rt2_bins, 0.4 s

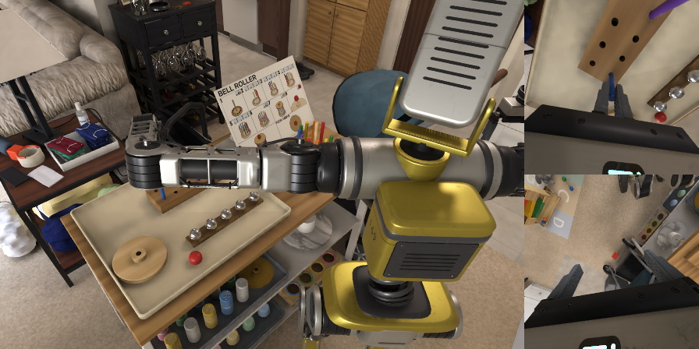R 298 -358 294, 0 0 -100, 0 100 0, 110. L 293 621 117, 0 0 -100, -43 -90 0, 11. Base. Camera -483 281 858, 74 2 -67, 3 -100 0

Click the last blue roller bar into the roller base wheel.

0 128 128 128 128 128 128 0 128 128 152 128 128 128 255 128 128 128
